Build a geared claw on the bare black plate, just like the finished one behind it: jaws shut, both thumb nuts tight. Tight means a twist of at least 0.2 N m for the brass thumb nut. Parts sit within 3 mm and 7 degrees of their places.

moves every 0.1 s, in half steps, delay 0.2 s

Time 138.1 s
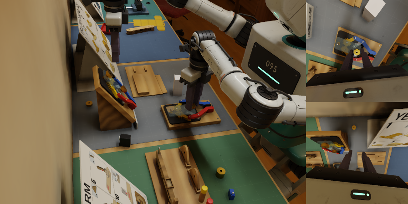C540 R475628461500600500494500600040e530585507 L546665441500600501573499569026e570603369

hold
L500500500500500500496
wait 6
L500500500500508500500
L500500500500536500500
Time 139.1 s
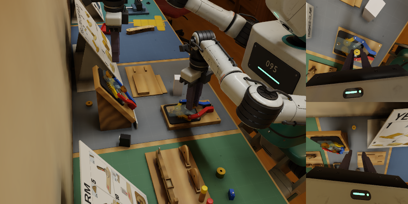C540 R475628461500600500494500600040e530585507 L546665441500600501573499569024e570603369

L500500500500564500500
L500500500500576500500
L500500500500578500500
L500500500500580500500
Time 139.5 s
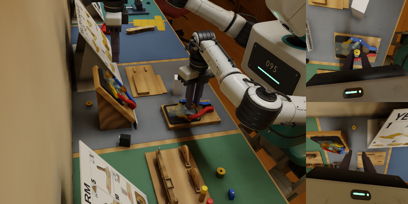C540 R475628461500600500494500600040e530585507 L546665441500600500591499541024e569604369

L500500500500580500500
L500500500500578500500
L500500500500578500500
L500500500500578500500
